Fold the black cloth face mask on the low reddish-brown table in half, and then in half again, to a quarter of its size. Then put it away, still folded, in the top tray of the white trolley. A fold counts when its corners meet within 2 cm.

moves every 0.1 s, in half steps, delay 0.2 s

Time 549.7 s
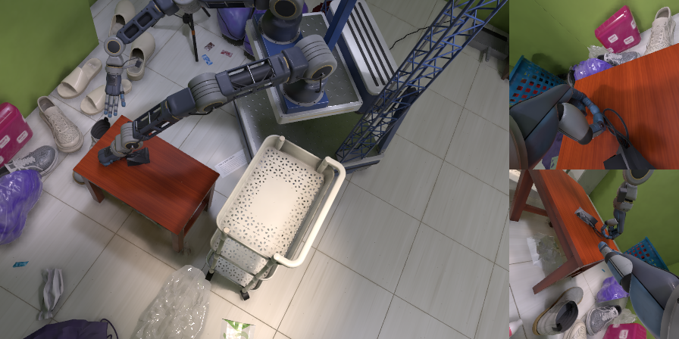C564 R421866482501599489492490401027t547587562i522622580m504631584r486619585e483784546 L422871418507600502597493523000t515469590i516458592m505462554r492464548e505770435

L503498497500498500500
hold
hold
Rr500499500
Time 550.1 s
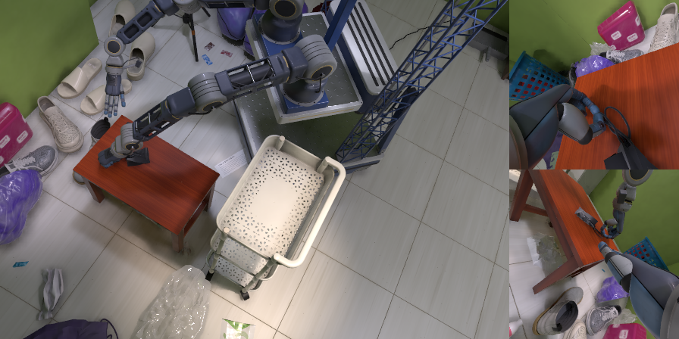C564 R421866482501599489492490401027t547587562i522622580m504631584r486619585e483784546 L422871417507600502597493525000t515469590i516458592m505462554r492464548e505770435

Rr499502497 Lt500496498
Lt500498499i500501499m500500502r500500502
Lt500503500i499494500m500501504r500501504
Lt500506500i499489500m500501507r500502506
Rr500503496 Li499489500m500500503r500501506
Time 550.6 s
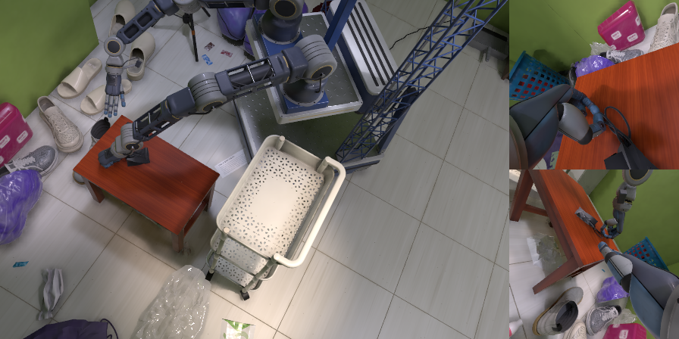C564 R421866482501599489492490401027t547587562i522622580m504631584r485619586e483784546 L422871417507600502597493525000t515469590i516456591m505463556r492465550e505770435

Li499494500m500500502
Lm500500503
hold
Lm500500502
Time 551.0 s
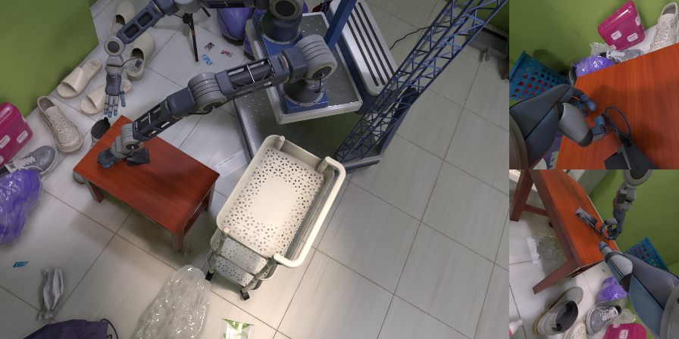C564 R421866482501599489492490401027t547587562i522622580m504631584r485619585e483784546 L422871417507600502597493525007t515475590i515446591m505463560r492466556e505770435

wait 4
L500492500
Rr500499500 L498484500
Rr500502497 L498478500
L500472500500498500500
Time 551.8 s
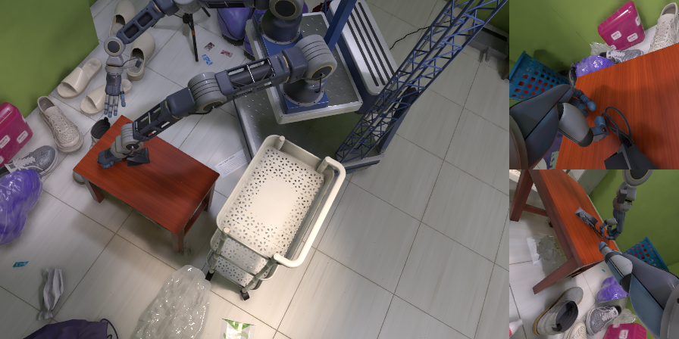C564 R421866482501599489492490401027t547587562i522622580m504631584r485619585e483784546 L422870417507600502597493525008t515475590i515446591m505463562r492466556e505769435

L509458496500486500500
L518446492500472500500
L521456489498466500500
L523474491498464500500
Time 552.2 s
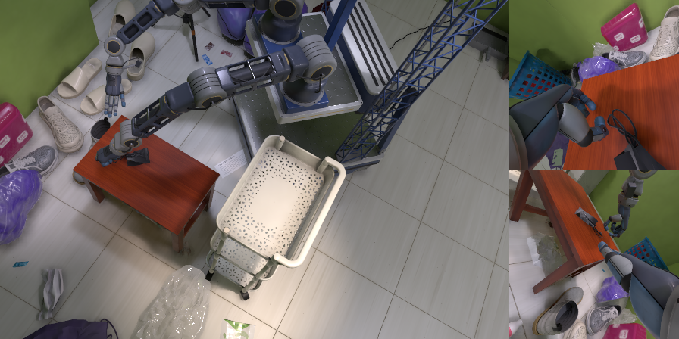C564 R421866482501599489492490401027t547587562i522622580m504631584r486619586e483784546 L423863416507600503594493532008t515475590i515446591m505463562r492466556e503758439

L524484493500464500500
L527488492500464500500
L527488492500464500500
L526488494498466500500
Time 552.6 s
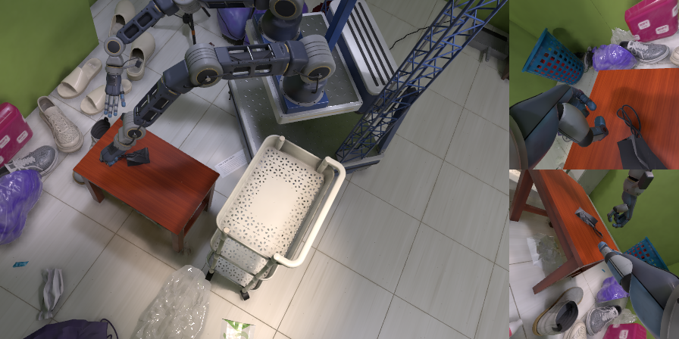C564 R421866482501599489492490401027t547587562i522622580m504631584r486619586e483784546 L428858414506600504582493556008t515475590i515446591m505463562r492466556e500751451

L522490495498472500500
L515494497500480500500
L509496498500490500500
hold
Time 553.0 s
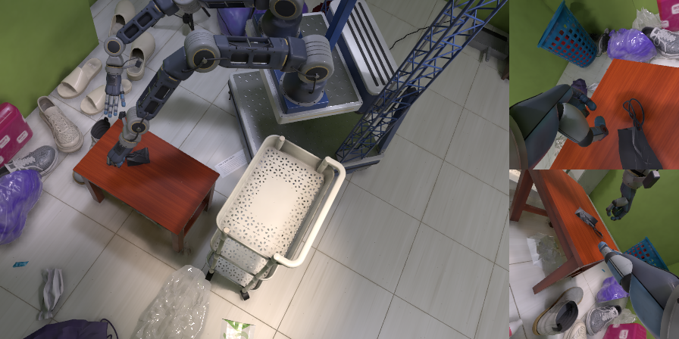C564 R421866482501599489492490401027t547587562i522622580m504631584r486619585e483784546 L433856413504600505567493574008t515475590i515446591m505463562r492466556e499750460

hold
L507508504500492498500t499505501i499495500
L516518510502482499500
L522526518502476499500t500504500
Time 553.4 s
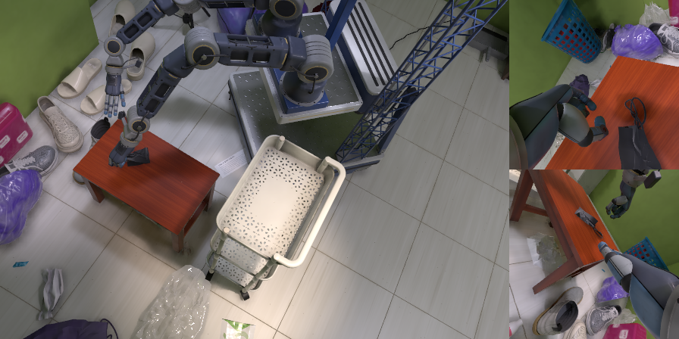C564 R421866482501599489492490401027t547587562i522622580m504631584r486619585e483784546 L433856413504600505564493576008t515475590i515446592m505463562r492466556e498751462

L526532521503474497500i500498500
L521534513503478497500
L511532505500486498500
L504530501500494500500
